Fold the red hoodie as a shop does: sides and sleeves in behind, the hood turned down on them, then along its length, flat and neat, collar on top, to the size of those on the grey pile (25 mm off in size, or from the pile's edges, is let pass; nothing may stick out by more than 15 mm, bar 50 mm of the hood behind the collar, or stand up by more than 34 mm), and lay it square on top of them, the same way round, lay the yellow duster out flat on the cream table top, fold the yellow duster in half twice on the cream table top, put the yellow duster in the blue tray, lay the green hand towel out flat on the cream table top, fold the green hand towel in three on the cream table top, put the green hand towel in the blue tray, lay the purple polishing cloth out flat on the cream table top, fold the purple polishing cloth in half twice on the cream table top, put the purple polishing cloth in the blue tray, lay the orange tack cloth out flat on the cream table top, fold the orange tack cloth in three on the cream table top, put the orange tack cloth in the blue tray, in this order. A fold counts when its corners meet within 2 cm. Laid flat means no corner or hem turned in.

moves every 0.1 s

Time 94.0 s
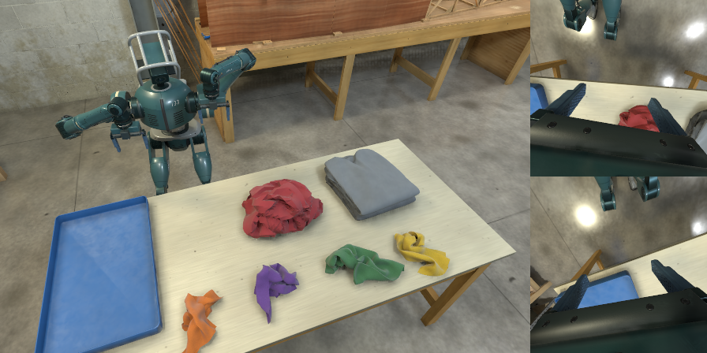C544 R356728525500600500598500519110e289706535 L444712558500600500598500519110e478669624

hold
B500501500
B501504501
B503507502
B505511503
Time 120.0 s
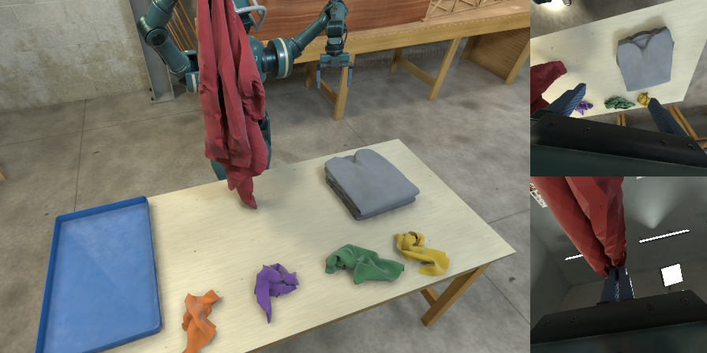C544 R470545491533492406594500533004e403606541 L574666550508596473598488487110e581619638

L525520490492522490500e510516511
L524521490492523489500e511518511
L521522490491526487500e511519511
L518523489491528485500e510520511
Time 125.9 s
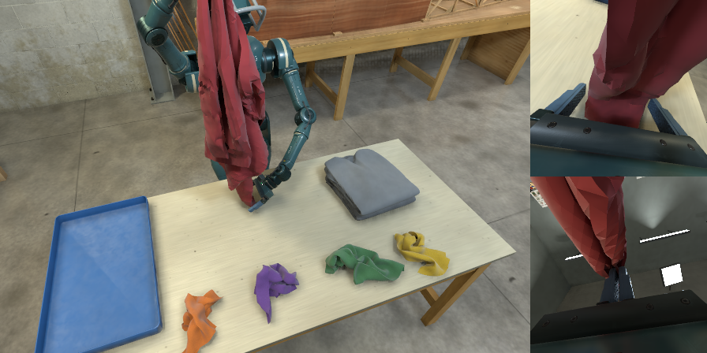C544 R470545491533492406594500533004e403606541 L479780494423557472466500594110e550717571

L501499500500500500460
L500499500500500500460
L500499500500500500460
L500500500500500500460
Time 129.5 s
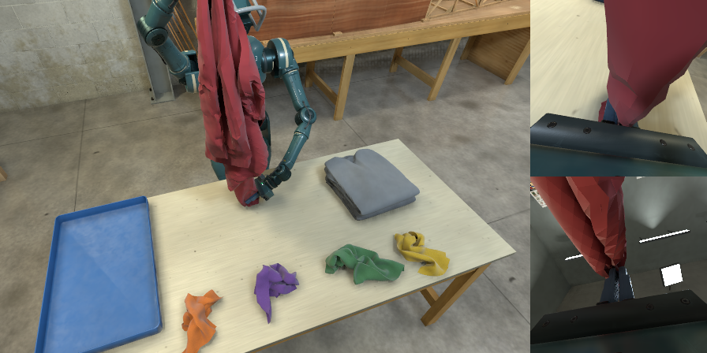C544 R470545491533492406594500533004e403606541 L479780494423557472466500594005e550717571

R493503499 L512481506499499500500
R487507497500499500500 L524462512497499500500
R485508497501499500500 L528456514497499500500
R485508497501500501500 L527457513497499501500
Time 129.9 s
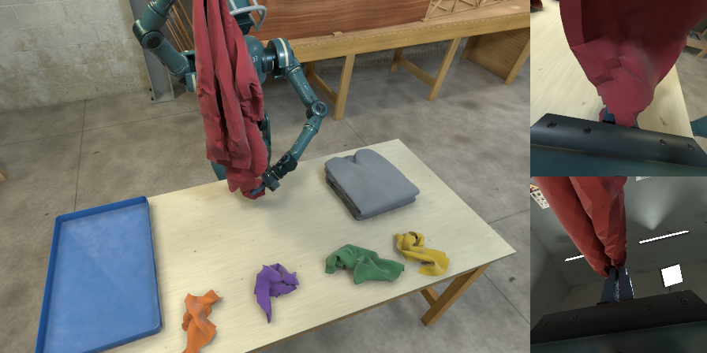C544 R467547490534493406594500534004e398608539 L486769497424557469464503593005e565710576

R484508497501500501500 L527457512497499501500
R484508496501500500500 L528456512497499501500
R484508497501500500500 L527457511497499501500
R485508498 L526459511497499501500
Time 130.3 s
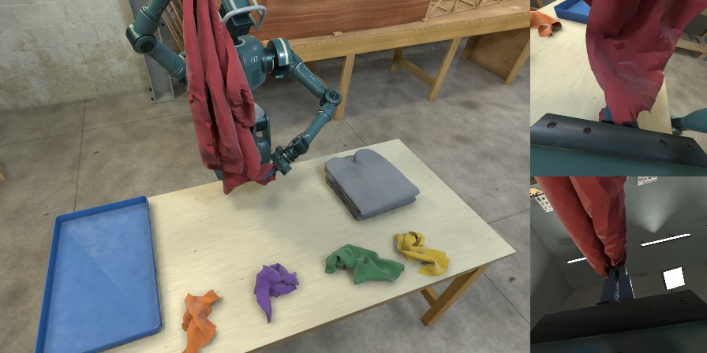C544 R459552488534496406594500534004e392611538 L499748503424555465462507592005e580699584

R485508498501500500500 L527458511497499501500
R484508497 L528457511497499500500e524475523
R485508496501500500500 L528457512497499500500
R485508495 L527458512497498501500
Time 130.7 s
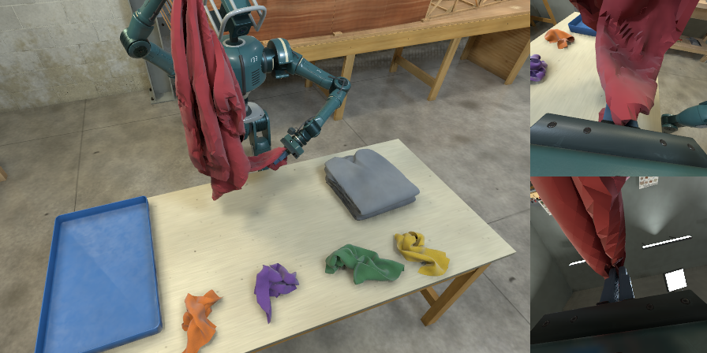C544 R452556486534498406594500534004e386615537 L512729508425553461460511591005e591689594

R485508496501500501500 L527459512497498501500
R485508497 L528459513496499501500
R485509498501499499500 L528457514496499501500
R485509499502498499500 L529456514496498500500
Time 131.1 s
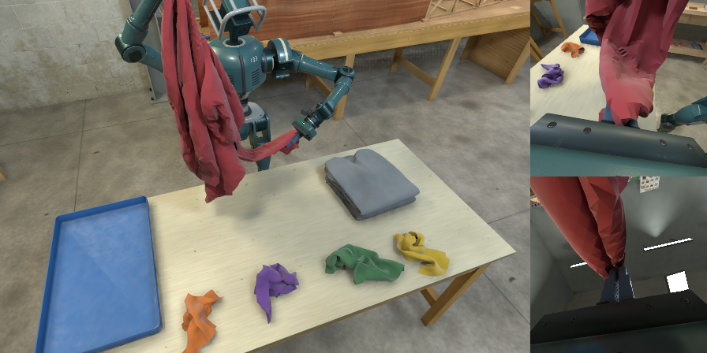C544 R446560485534500406594500534004e380619537 L523713514425550457458515590005e597682607

R485509499502498499500 L530456514495498500500
R485509499502498498500 L530457514495498501500
R485510500502497498500 L530459513495498501500e505484527
R485510499502497498500 L531460512495498501500
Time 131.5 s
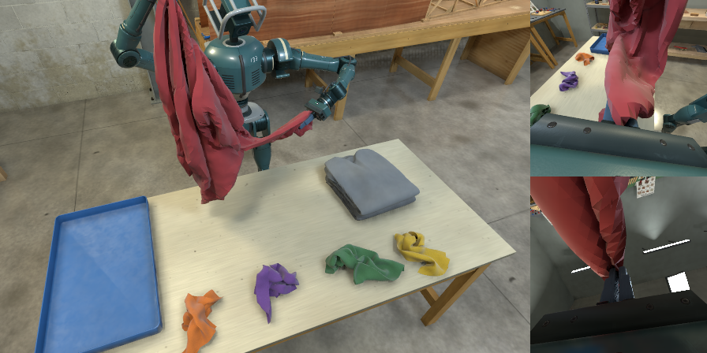C544 R439565484538503408592496538004e374625537 L537691521427546450455522586005e600674620

R485510499502498498500 L530458513495498501500
R486510499502498498500 L530458514495498501500
R485510498502497498500 L530457515495498501500
R484510498502497499500 L530457515495498501500
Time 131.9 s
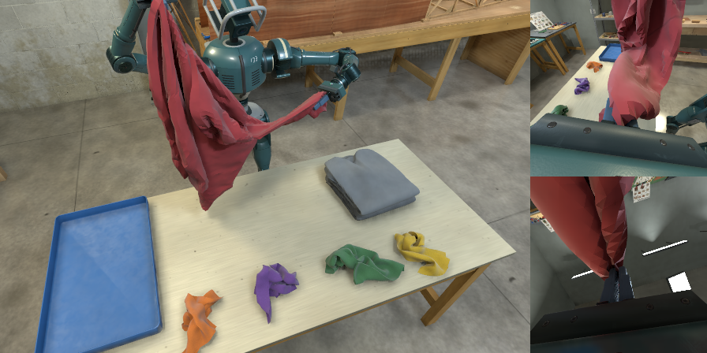C544 R432570483542506409591492541004e368630537 L551672527428541444452527583005e600670630

R485510498503498499500 L529458514495498500500
R485510499503498498500 L529459514495497500500
R485510499502498498500 L529458515495497501500
R485511499502498498500 L530456517495498501500
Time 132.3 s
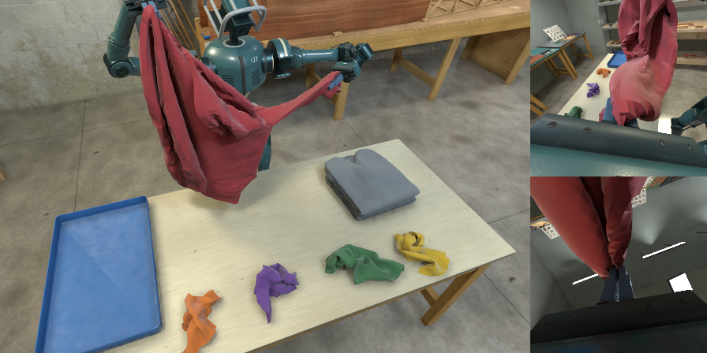C544 R425575482545509411589488544004e363635538 L564654534430536439448533579005e600667635

R485510500502497498500 L530457516495498501500
R484509500502497498500 L531457515495498501500
R484509499502498498500 L531458515495498501500
R485509498502498499500 L531459515495498501500e500491493
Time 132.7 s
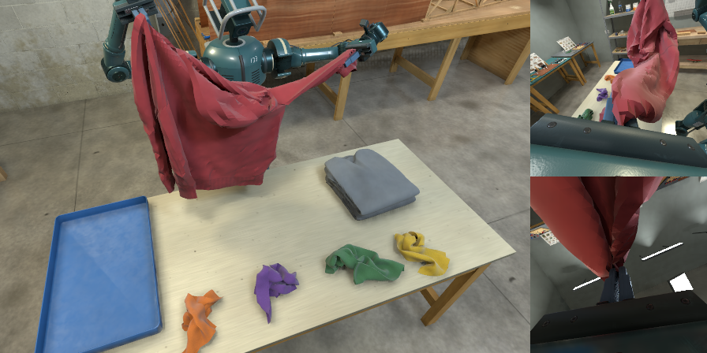C544 R418580481549511413587484547004e359641540 L578635541431531434446538575005e600665634

R485509499503498499500 L530459515495497500500
R484509499503498498500 L530458515495497500500
R484510499502498498500 L529458515495497501500
R485510499502497498500 L528457514495498501500
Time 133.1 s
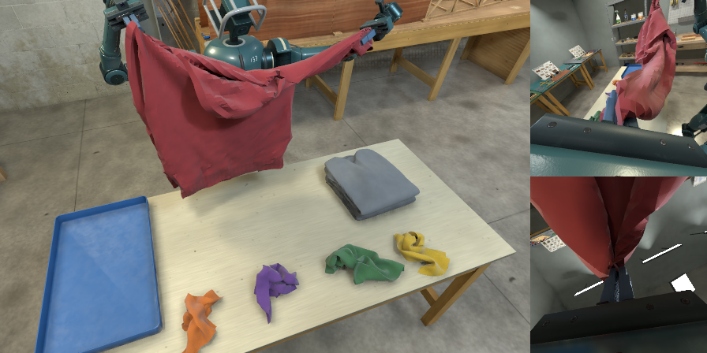C544 R412585481552514416585481549004e355645542 L591616548434526430443543570005e600659628

R484510499502497498500 L529456515495497501500
R484509498502498498500 L529458514495497501500
R485508499502498499500 L526462512495498501500
R487507499502499499500 L523467510496498501500
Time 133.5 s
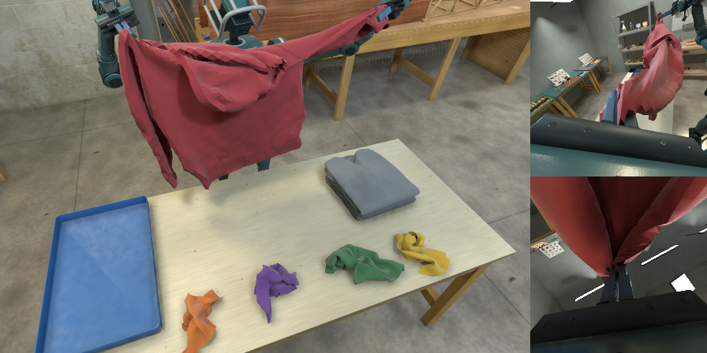C544 R406589480556516418582477552004e352649545 L603598554435520426441547565005e597646617

R489507498502499499500 L519472509497498501500
L511484506
L504495503499499500500
R499499500
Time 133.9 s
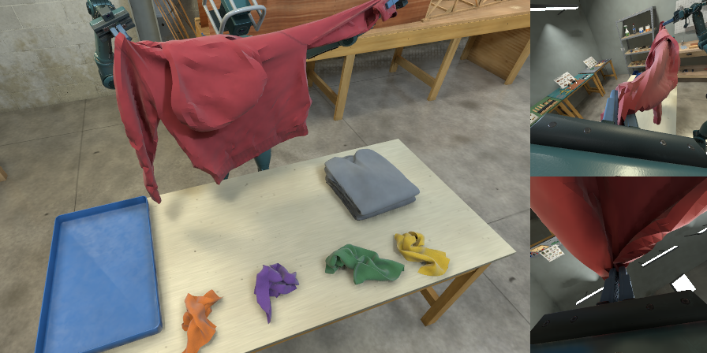C544 R403591479557517420581475552004e351651546 L607590557437518425439549563005e592635614

hold
hold
hold
hold
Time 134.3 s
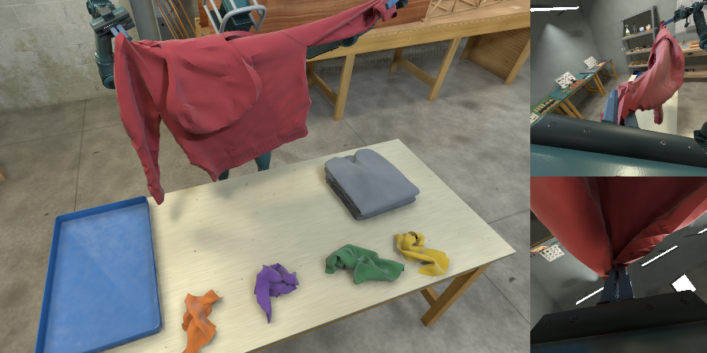C544 R403591479557517420581475552004e351650546 L607591557437518424439549562005e593636614

hold
hold
hold
L501500501
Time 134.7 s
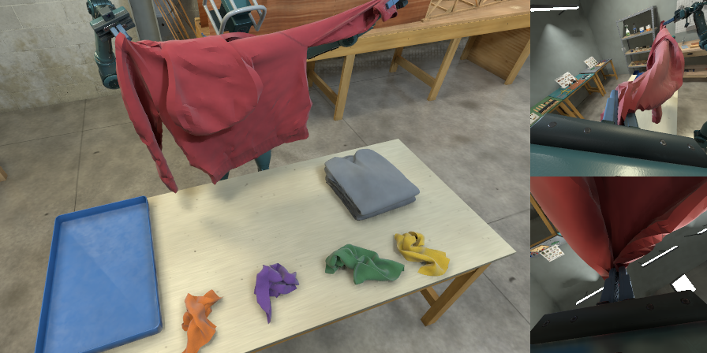C544 R403591479557517420581475552004e351650546 L607591557437518424439549562005e593636614

hold
hold
hold
hold
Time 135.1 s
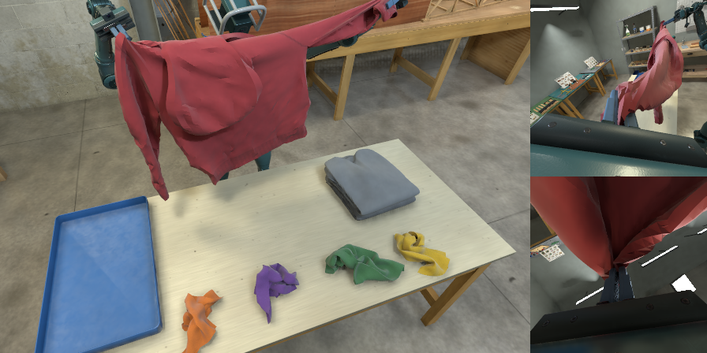C544 R403591479557517420581475552004e351650546 L607591557437518424439549562005e593636614

hold
hold
hold
hold
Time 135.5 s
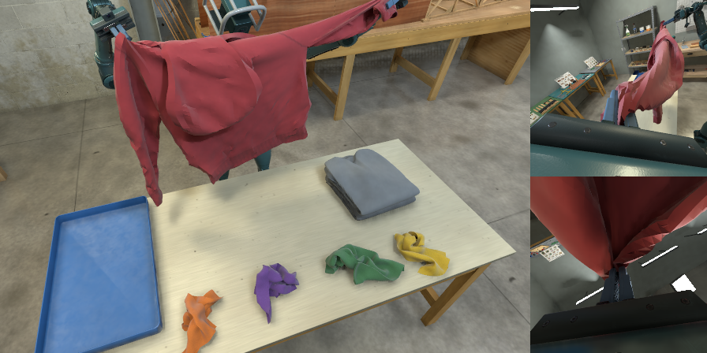C544 R403591479557517420581475552004e351650546 L607591557437518424439549562005e593636614

hold
hold
hold
hold
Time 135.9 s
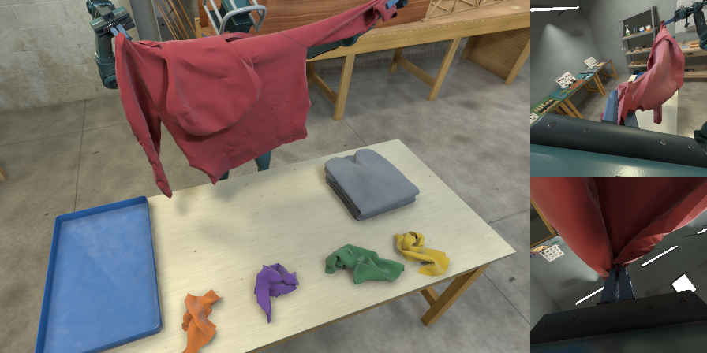C544 R403591479557517420581475552004e351650546 L607591557437518424439549562005e593636614

hold
hold
hold
hold
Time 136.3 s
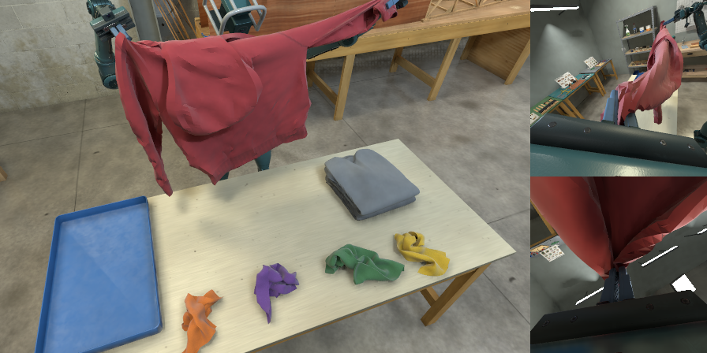C544 R403591479557517420581475552004e351650546 L607591557437518424439549562005e593636614

hold
hold
hold
hold
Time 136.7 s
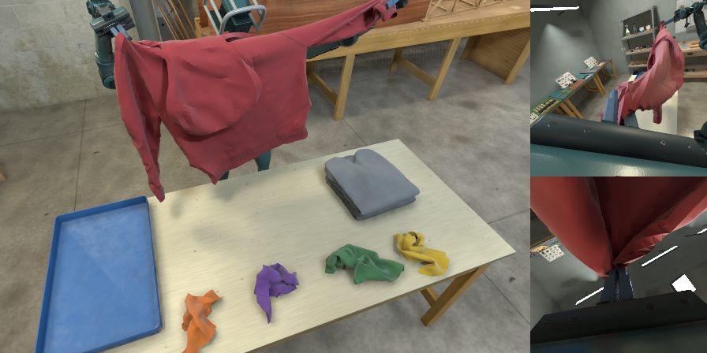C544 R403591479557517420581475552004e351650546 L607591557437518424439549562005e593636614

hold
hold
hold
hold
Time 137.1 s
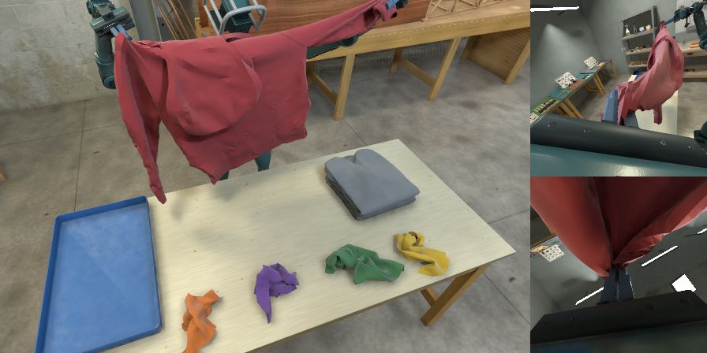C544 R403591479557517420581475552004e351650546 L607591557437518424439549562005e593636614

hold
hold
hold
hold
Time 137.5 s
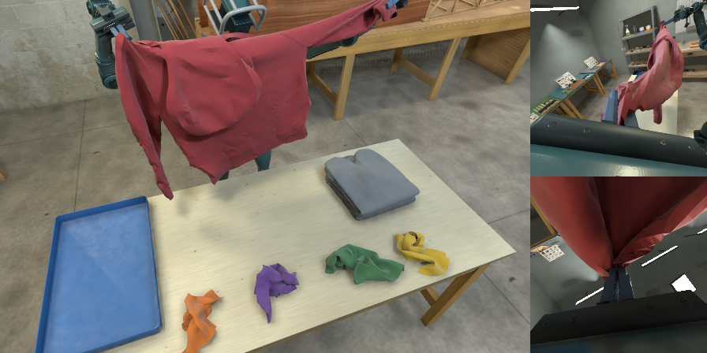C544 R403591479557517420581475552004e351650546 L607591557437518424439549562005e593636614

hold
hold
hold
hold
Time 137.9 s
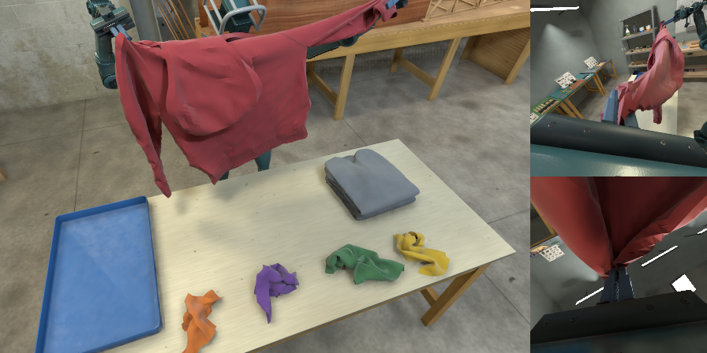C544 R403591479557517420581475552004e351650546 L607591557437518424439549562005e593636614

hold
hold
hold
hold
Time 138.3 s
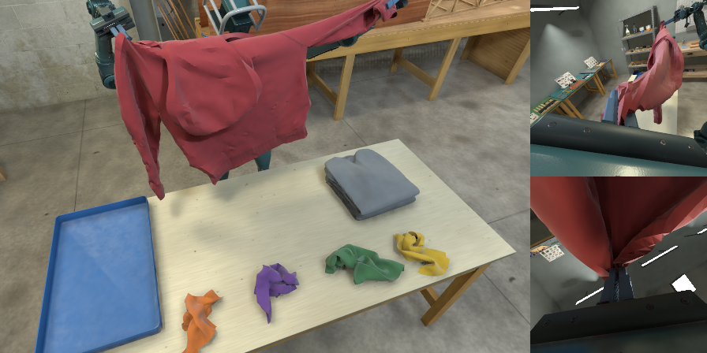C544 R403591479557517420581475552004e351650546 L607591557437518424439549562005e593636614

hold
hold
hold
hold
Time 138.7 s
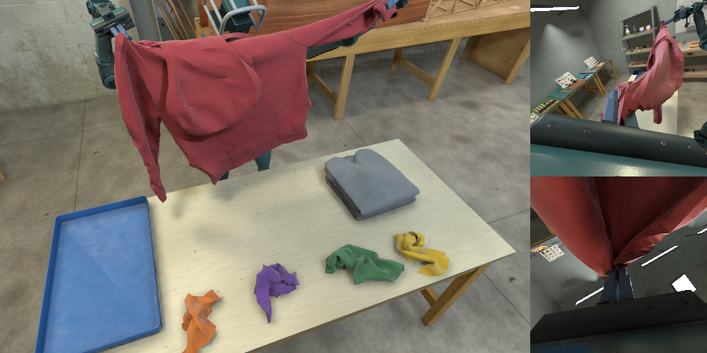C544 R403591479557517420581475552004e351650546 L607591557437518424439549562005e593636614

hold
hold
hold
hold
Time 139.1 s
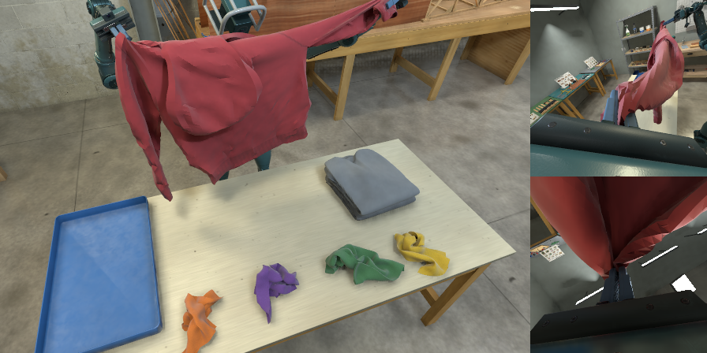C544 R403591479557517420581475552004e351650546 L607591557437518424439549562005e593636614

hold
hold
hold
hold
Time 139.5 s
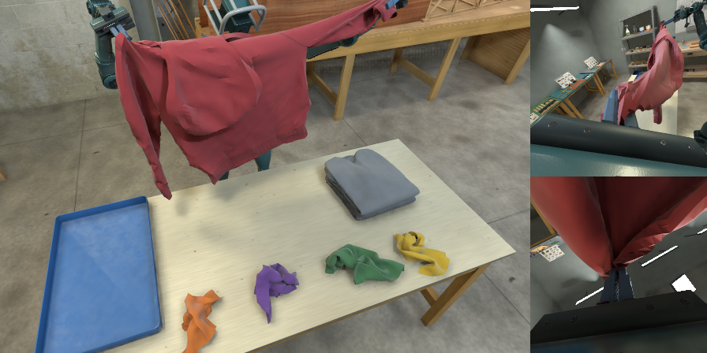C544 R403591479557517420581475552004e351650546 L607591557437518424439549562005e593636614

hold
hold
hold
hold
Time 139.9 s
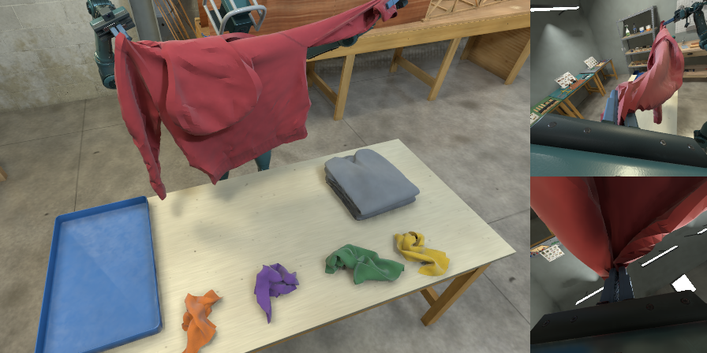C544 R403591479557517420581475552004e351650546 L607591557437518424439549562005e593636614

hold
hold
hold
hold
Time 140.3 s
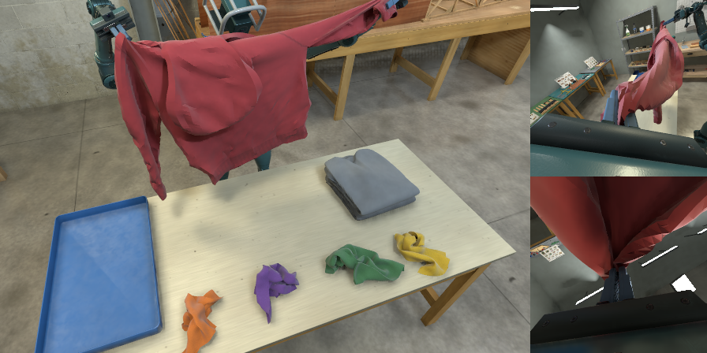C544 R403591479557517420581475552004e351650546 L607591557437518424439549562005e593636614

hold
hold
hold
hold
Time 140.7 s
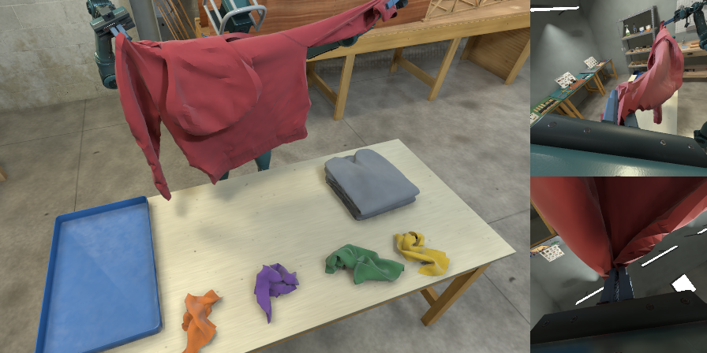C544 R403591479557517420581475552004e351650546 L607591557437518424439549562005e593636614

hold
hold
hold
hold
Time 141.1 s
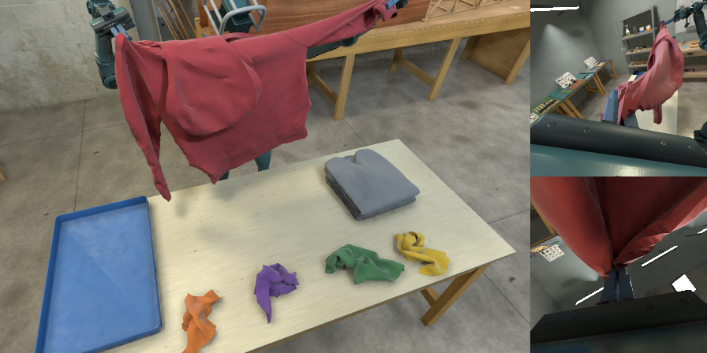C544 R403591479557517420581475552004e351650546 L607591557437518424439549562005e593636614

hold
hold
hold
hold
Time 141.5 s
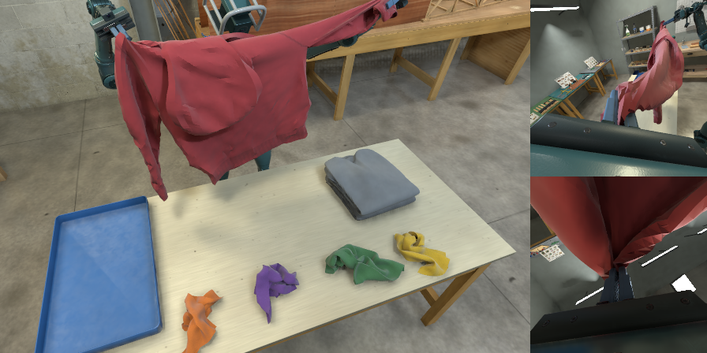C544 R403591479557517420581475552004e351650546 L607591557437518424439549562005e593636614

hold
hold
hold
hold
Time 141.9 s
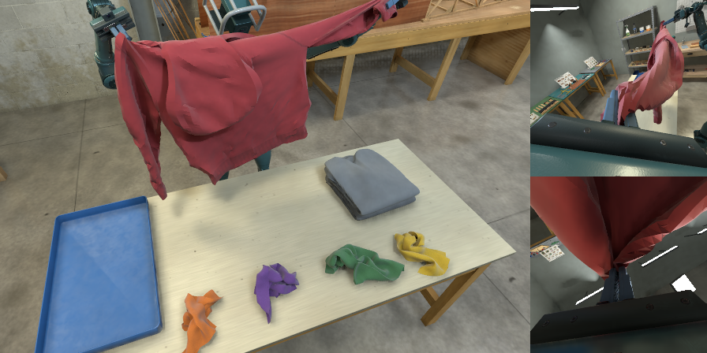C544 R403591479557517420581475552004e351650546 L607591557437518424439549562005e593636614

hold
hold
hold
hold
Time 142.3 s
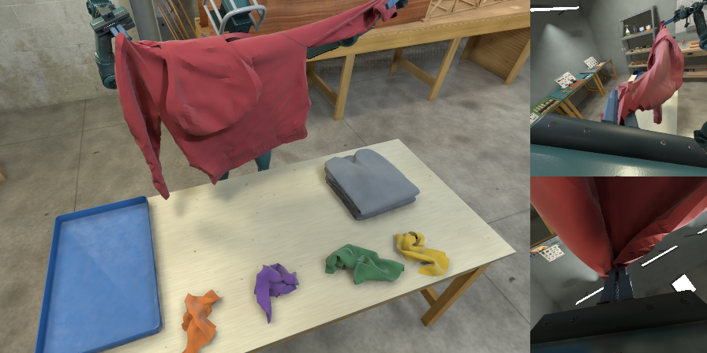C544 R403591479557517420581475552004e351650546 L607591557437518424439549562005e593636614

hold
hold
hold
hold
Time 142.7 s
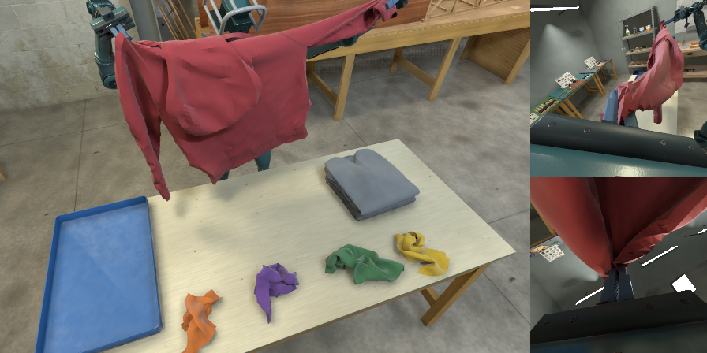C544 R403591479557517420581475552004e351650546 L607591557437518424439549562005e593636614

hold
hold
hold
hold
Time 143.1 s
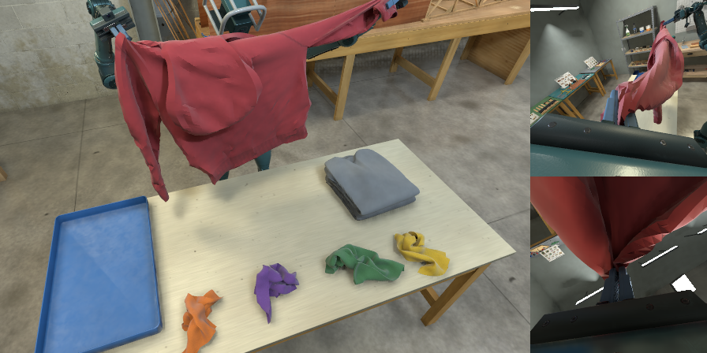C544 R403591479557517420581475552004e351650546 L607591557437518424439549562005e593636614

hold
R498505515501501501500 L497506515500500500500
R496510531503501502500 L493513529501500500500
R496509539504501502500 L492515537501500500500
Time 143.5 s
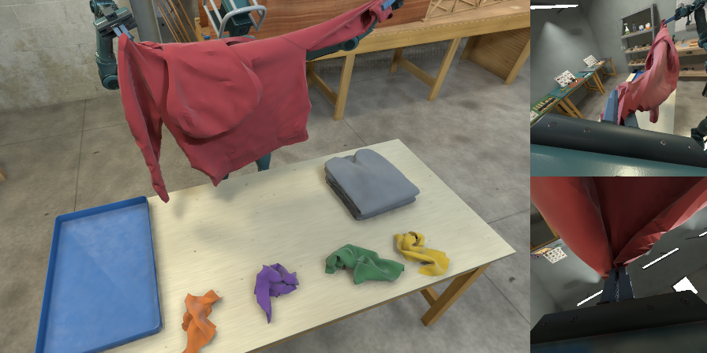C544 R402594488556521420582475551004e349652548 L605594564438519424439549562005e596642619

R496508539504501502500 L492515538502501499500e508522530
R496509536504500503500 L492516536502501499500
R496509535504500503500 L491515535502501499500
R496509535504501503500 L492515534
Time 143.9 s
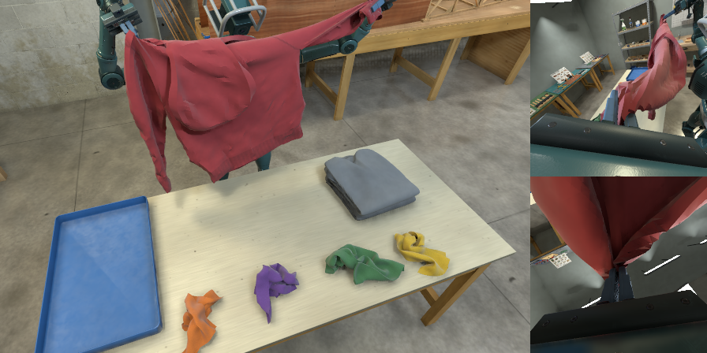C544 R401598504555528421583476550004e347654552 L601601579438523425441549564005e598652632

R496509535504501503500 L494515534502501499500
R497510535504501502500 L494515535
R497509533504501502500 L493514533502500499500
R497505521 L495509521
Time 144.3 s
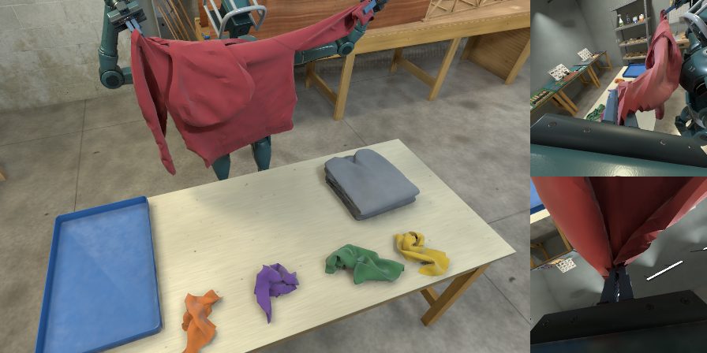C544 R399602518553534422585476548004e345655554 L598606593439525425441549565005e598659643

L498503508
R499500499
hold
hold
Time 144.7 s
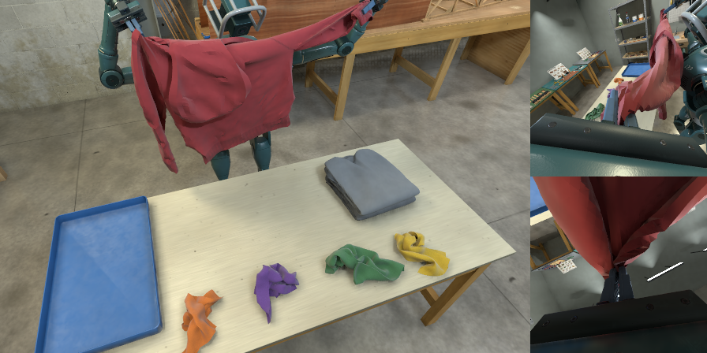C544 R399603519553534423585476548004e345655554 L598607593438526426441548565005e598659644

hold
hold
R499501499 L500502500
R499505500e498505504 L500506500e500505500
